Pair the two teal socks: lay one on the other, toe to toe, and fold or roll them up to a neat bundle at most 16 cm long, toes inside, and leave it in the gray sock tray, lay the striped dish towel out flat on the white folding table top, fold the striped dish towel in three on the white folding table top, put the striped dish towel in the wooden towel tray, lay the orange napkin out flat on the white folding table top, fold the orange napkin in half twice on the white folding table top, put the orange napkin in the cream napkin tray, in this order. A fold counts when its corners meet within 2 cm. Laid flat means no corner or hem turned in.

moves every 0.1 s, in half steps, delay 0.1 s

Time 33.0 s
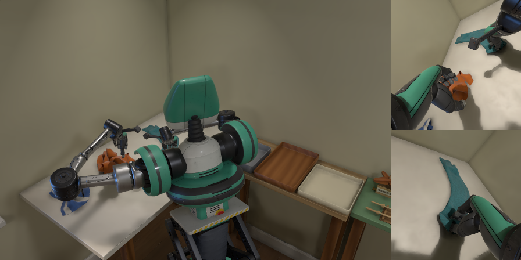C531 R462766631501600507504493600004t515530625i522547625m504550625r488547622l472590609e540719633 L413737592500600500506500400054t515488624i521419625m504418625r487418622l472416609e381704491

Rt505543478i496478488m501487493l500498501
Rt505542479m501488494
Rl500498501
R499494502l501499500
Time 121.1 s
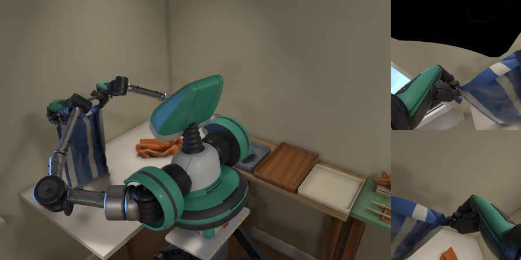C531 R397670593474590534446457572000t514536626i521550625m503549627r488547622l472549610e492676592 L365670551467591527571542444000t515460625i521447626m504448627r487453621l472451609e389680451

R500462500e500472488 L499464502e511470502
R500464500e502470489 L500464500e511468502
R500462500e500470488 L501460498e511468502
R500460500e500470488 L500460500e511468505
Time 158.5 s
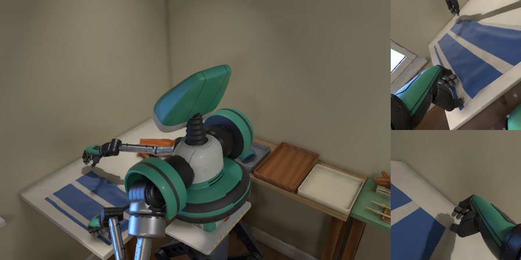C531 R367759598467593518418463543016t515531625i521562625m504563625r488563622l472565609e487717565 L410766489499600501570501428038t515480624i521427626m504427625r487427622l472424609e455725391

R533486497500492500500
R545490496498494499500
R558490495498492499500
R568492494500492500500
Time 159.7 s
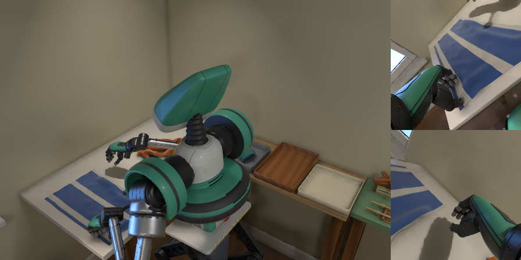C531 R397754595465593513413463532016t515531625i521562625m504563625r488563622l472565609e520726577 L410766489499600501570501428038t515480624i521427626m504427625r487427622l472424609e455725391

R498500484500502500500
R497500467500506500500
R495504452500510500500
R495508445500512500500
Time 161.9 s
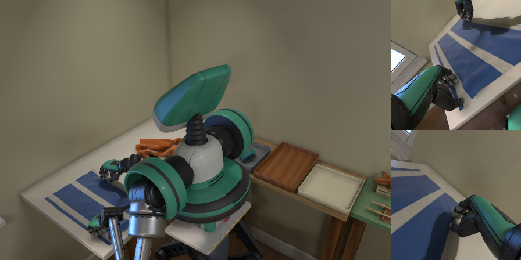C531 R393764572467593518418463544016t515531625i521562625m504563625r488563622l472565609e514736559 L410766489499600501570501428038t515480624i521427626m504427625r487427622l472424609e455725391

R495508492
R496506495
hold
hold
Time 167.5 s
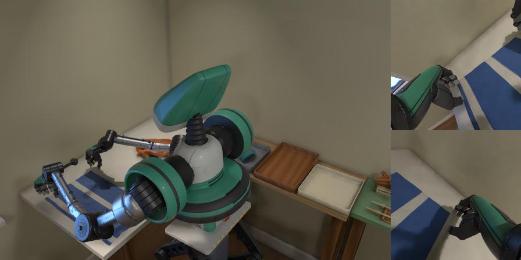C531 R374760592496600503416495555032t515523625i521570625m504571625r488571622l472573609e480712562 L339758542499600502575503433032t515477624i521430626m504429625r487429622l472427609e411719459

R482538498495502492500 L476546523497498498500
R487528501498502496500e468460487 L486534515498498499500
L494518506
R499502502500500500500 L499506502
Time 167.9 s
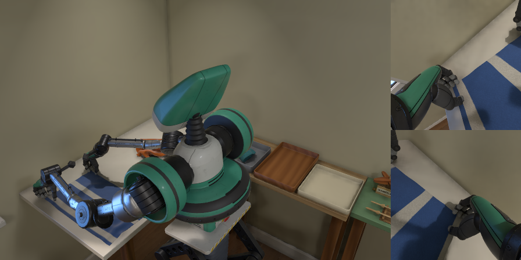C531 R371766592501600500417500556032t515523625i521570625m504571625r488571622l472573609e474705560 L336766546500600500575500434032t515477624i521430626m504429625r487429622l472427609e410715466

hold
L500500500500500500500
hold
hold
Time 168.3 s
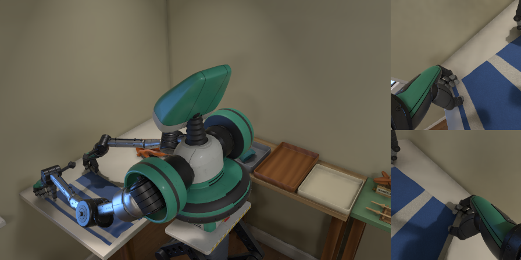C531 R371766592501600500417500556032t515523625i521570625m504571625r488571622l472573609e473703559 L336766546500600500576500434032t515477624i521430626m504429625r487429622l472427609e410715467

hold
R502500501 L503500499
R502504501 L501504498
R500506500 L500506500
R499506497 L500506500
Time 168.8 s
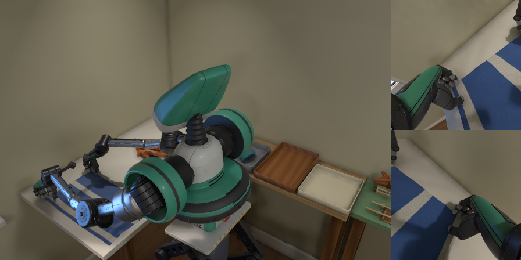C531 R371767592501600500417500556032t515523625i521570625m504571625r487571622l472573609e473703559 L336767546500600501576500434032t515477624i521430626m504429625r487429622l472427609e411715467

R501506498
R500506500 L500508500
Rt501499500
R500508500
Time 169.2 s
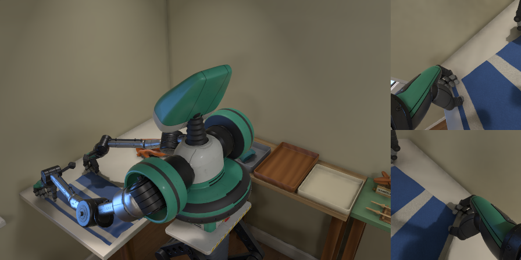C531 R371767592500600500417500555032t514524625i521570625m504571625r487571622l472573609e473703559 L336767546500600501576501435032t515477624i521430626m504429625r487429622l472427609e411715467

Li500499499
hold
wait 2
Rt501502500i500498500m500498500r500497500l500497500 Lt500497500i500501501m500503500r500503500l500503500
R503508499t501505500i500495500m500496500r500495500l500495500 L502508497t500495500i500503501m500505500r500505500l500505500
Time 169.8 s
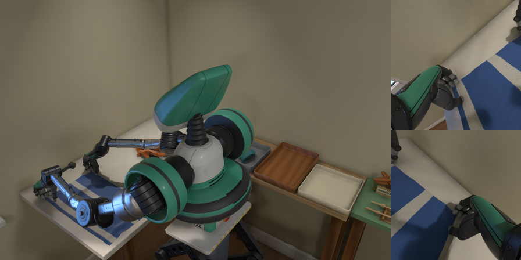C531 R371767592500600500417500555032t514523624i521570625m504570625r488570622l472573609e473703559 L336767546500600501576500434032t515477624i521429625m504430625r487429622l472427609e411715467

R504506498m500496500r500495500l500495500 L503508495r500505500l500505500
R505508496t501505500i500495500m500495500r500495500l500495500 L503508495t500495500i500505500m500505500r500505500l500505500
R504508498t500505500i500495500m500495500r500495500l500495500 L503508495t500495500i500506500m500505500r500505500l500505500
R506508499i500495500m500495500r500495500l500495500 L505508496t500495500i500506500m500505500r500505500l500505500
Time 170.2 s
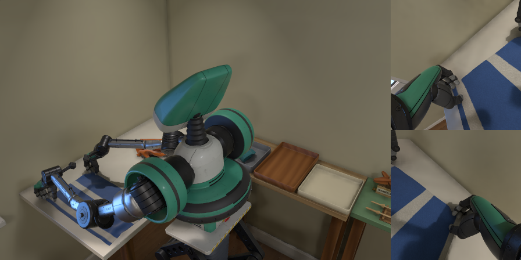C531 R372767591500600500417500555021t514528624i521564625m504565625r488564622l472566609e474705559 L337767545500600501576501435022t515472625i521434626m504436625r487436622l472434609e411716466

R507508497t501504500i500495500m500495500r500495500l500495500 L505510496t500495500i500506500m500505500r500505500l500505500
R507508497t501505500i500494500m500495500r500495500l500495500 L503510495t500495500i500507500m500505500r500505500l501505500
R505508496t501505500i500494500m500495500r500495500l500495500 L503510495t501495500i500507500m500505500r500506500l501505500
R505510496t500505500i500493499m500495500r500495500l501495500 L504510493t501494500i500507500m500505500r500506500l500505500
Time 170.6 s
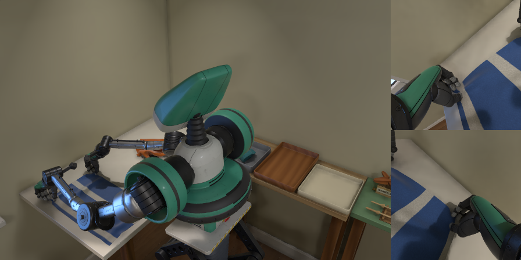C531 R373767590500600500417500555013t515532625i521560626m504559625r487558622l472560609e476707560 L337766545500600501576501435012t515468625i521440626m504442625r487441622l472440609e411717465

R507510497t500506500i500492499m500495500r500495500l501495500 L504510493t500494500i500508499m500505500r500506500l500504500
R507510497t500506499i500493499m500495500r500495500l500495500 L504508493t500494500i500508499m500505500r500506500l500504500
R506508499t501506500i500494500m500495500r500495500l500495500 L503510495t500494500i500507499m500505500r500506500l500505500
R504508500t501506500i500494499m500495500r500495500l500495500 L502510497t500494500i500506499m500505500r500505500l500505500
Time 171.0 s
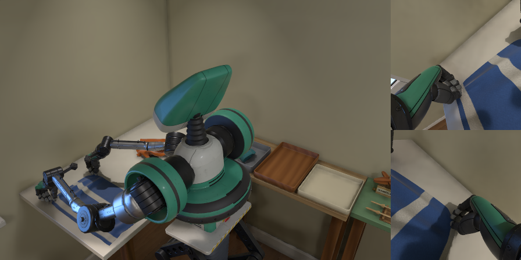C531 R374767589500600500417500555000t514538625i521553626m504552625r487551622l472553609e477708561 L338766544500600501576501434000t515461625i522448626m504448626r487450622l472446609e412718464

Ri500494499m500495500r500495500l500495500 Lt500492499m500506499l500505500
Rt501508499m500495499 Lt500493499i499503499m500503499
R502510501t501508497m500497498 L499510497t500491497i499506498
Rt501514496i499494498m501495498 Lt501486495i498509497m501504498
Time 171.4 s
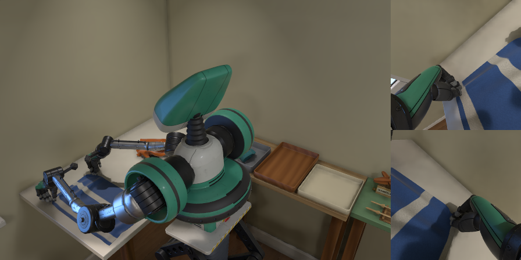C531 R374767589500600500417500555000t515539626i521548625m504551627r487547622l472549609e478709561 L339766544500600501575501434000t515460626i522448626m503450626r487453622l472450609e412718463

R502510501t502518493i499493497m501494497 Lt501483493i499511495m501505497
Rt501517494 Li499511496
hold
Li498508497
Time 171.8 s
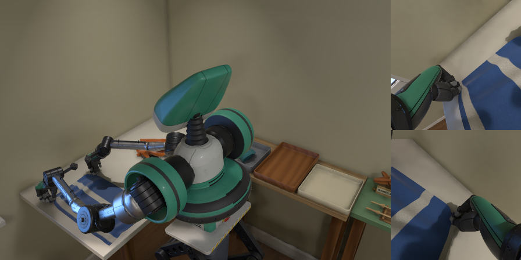C531 R374767589500600500417500555000t514544624i522547625m504548625r487546622l472549609e478709561 L339767544500600501576501434000t514454623i522451625m504452624r487453622l472451609e412718463

L501506498
hold
Lt503490496
hold
R503504499 L499504497
R506494499500500500500 L503494495500500500500
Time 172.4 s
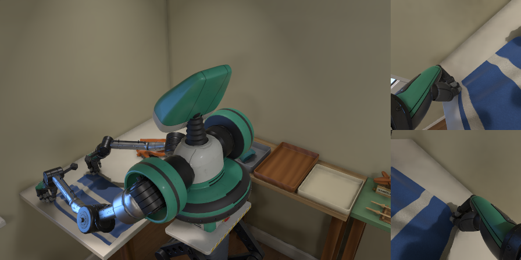C531 R374767589500600500417500555000t513546623i522547625m504548625r487546622l472549609e478709561 L339767544500600501576501434000t513454623i521452625m504452624r487453622l472451609e412718463

R509484497502500501500 L505482492502500501500
R512474496502502504500 L508472491502500504500
R513470494502502504500 L508470491502500504500
R510470495502500504500 L508470491503500502500
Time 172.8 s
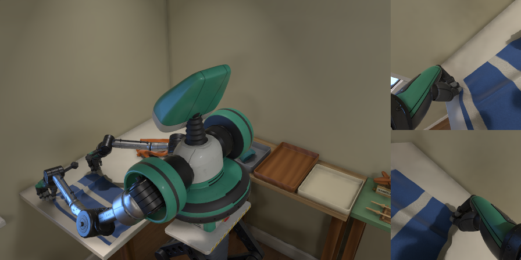C531 R376762589498600502417497556000t513546623i522547625m504548625r487546622l472549609e482712564 L340762542498600502575503434000t513454623i521452625m504452624r487453622l472451609e412720459

R509474494 L507474493503500502500
R507486497502500501500 L503484495
Rt502501500i499501500m500502500r500504500l500504500 Lt502499500i500500499m500498501r500496500l500496500
hold
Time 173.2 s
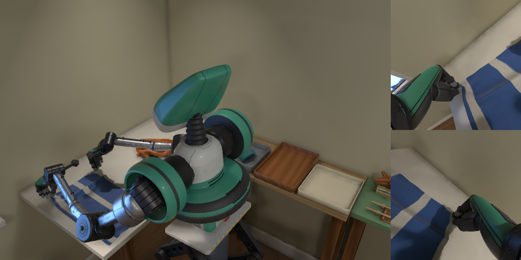C531 R377759588496600503417495556000t513546623i522548625m504548625r487547622l472549609e485714566 L341758541497600504576505435000t513454623i521452625m504452624r487452622l472450609e412721457

Rt502502500m500501500r500504500
Rt502506498i499497499 Lt502499500i500499500
Rt503507497m500499499 Lt502499500
Rt502505498
hold
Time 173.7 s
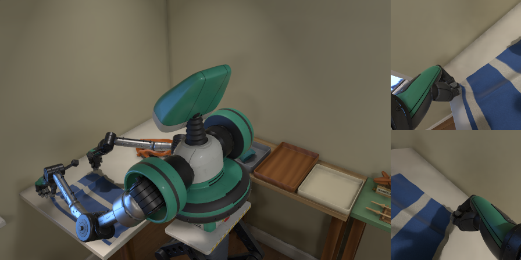C531 R377759588497600503417495556000t513546623i521550626m504549625r487551622l472552609e485714566 L341758541497600504575505435000t513457624i521452625m504451625r487449622l472447609e412721457

Rt503507498i499495498
hold
hold
Rt503506498
hold
Ri500495498
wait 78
Lt502498499
hold
Lt502497499
Lt502495499i500501500
hold
Lm500501499
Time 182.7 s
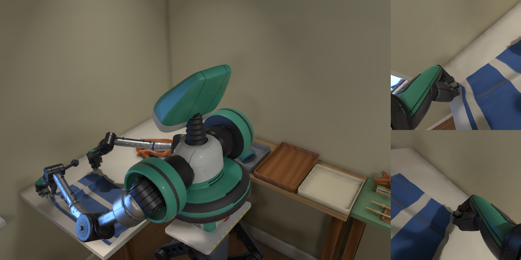C531 R377759588497600503417495556000t513547623i521550625m504550625r487551622l472552609e485714565 L341758541497600504575505435000t513456624i521451625m504450625r487449622l472447609e412721457

Lm500501499
Lt502497499
hold
Lt502496499
hold
hold
Lt502497499
hold
hold
hold
Lt502496499
hold
hold
Lt502497499
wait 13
R493500503498500499500i499496499r500501500l500501500 L496500502498500499500i499502499m501500500r500499500
R488500507t502494501i500506501m500508502r499509501l498509502 L493500507497500498500t502507501i500493501m500491501r499491501l499491502
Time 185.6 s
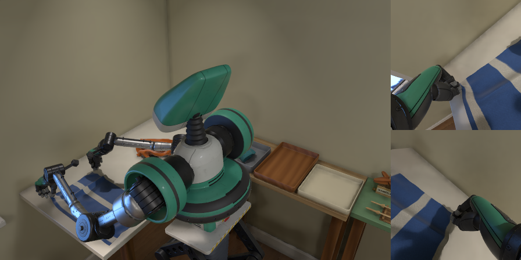C531 R377759588497600503417496556000t513547623i521550625m504550625r487551622l472552609e485714565 L341758541497600504575505435000t513454624i521450626m504450625r487449622l472447609e412721457

R482500510498500496500t502476502i501520502m499523503r499522501l499523502 L488502511498500496500t501524502i501478502m500478503r499476501l498480502
R482504510496500495500t502466501i501532500m499533502r500525500l500527500 L487506513498500496500t502533501i502469500m499468502r500473500l500472500
R486504507t501470500i500525499m500523499r501524499l501521499 L489508510497500498500t500528499i499475499m500478499r501481499l501478499
R494508506498500499500i499517498m501513498r501514499l501511498 L495510504497500498500i499486498m500487498r501490499
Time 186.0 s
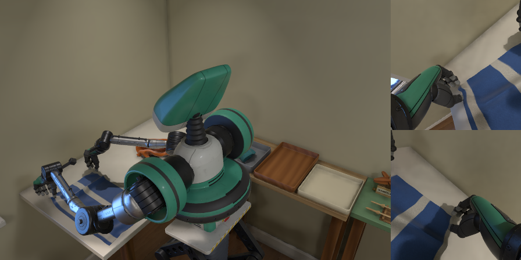C531 R373760590500600500417499556038t515522625i522573627m503576627r487574622l471577611e479709563 L338759543500600501575501434039t515479626i523426627m504425628r487425623l471424611e411718461

R499512502499500497500l501507499 L499512502t500507499m500495498r501493499l501494499
R500514500l501504499 L500514500
R498518499e498494503 L500518500i500499500m500499500
R500520500 L500520500
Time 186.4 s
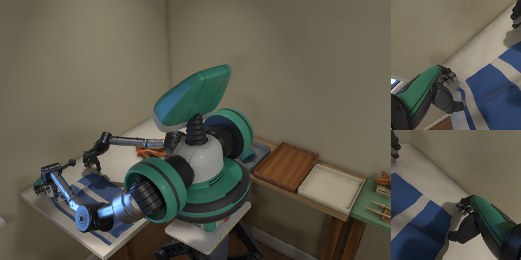C531 R373762590501600500417501556058t515510624i521584626m504583626r488584622l472586609e477707562 L338762544500600500575500434058t515490624i521417625m504417625r488416622l472414610e411717463

R501516503 L500516500
R500510500 L499510502
R502504501 L502506501
hold
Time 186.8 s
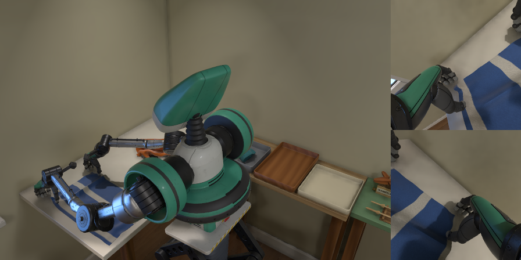C531 R373766590501600500417501556058t515510624i521584626m504583626r488584622l472586609e476706562 L338766544500600500575500434059t515490624i521417625m504417625r488416622l472414609e411718464

R500500500
hold
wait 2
R500500500 L499502497
R500504500 L501504498
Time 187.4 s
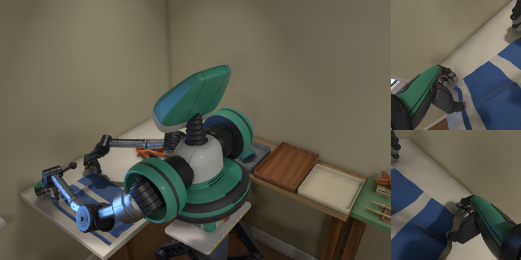C531 R373766591501600500417501556058t515510624i521584626m504583626r488584622l472586609e476706562 L338766544500600500575500434059t515490624i521417625m504417625r488416622l472414609e411718464

R501506498 L500506500
R501506498 L500504500
R502504501 L500504500
R502506501 L500506500
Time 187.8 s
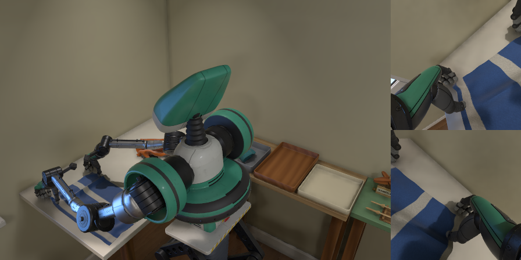C531 R373767590501600500417500556058t515510624i521584626m504583625r488584622l472586609e476706561 L338767544500600500575500434059t515490624i521417625m504417625r488416622l472414609e411718464

Rm500501500 Lt500499500
hold
L500506500
Ri500499499
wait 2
Rt500503500i500497500m500497500r500497500l500497500 Lt500496500i500503500m500503500r500503500l500502500
Rt500509500i500492500m500492500r500492500l500492500 Lt500491500i500508500m500508500r500508500l500508500
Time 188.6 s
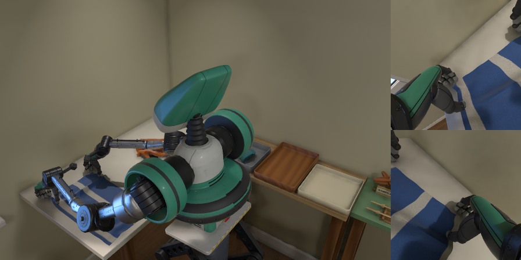C531 R373767590501600500417501556058t515510624i521583625m504583625r488584622l472586609e476706561 L338767544500600500576500434059t515490624i521417625m504417625r488416622l472414609e411718464

Rt500512500i500488500m500488500r500488500l500488500 Lt500487500i500512500m500512500r500512500l500511500
Rt500512500i500488500m500488500r500488500l500489500 Lt500488500i500512500m500512500r500512500l500511500
Rt500511500i500496500m500495500r500495500l500495500 Lt500489500i500505500m500505500r500505500l500505500
R499508502t500508500i500496501m500495500r500496500l500495500 Lt501492500i500505500m500505500r500505500l500504500
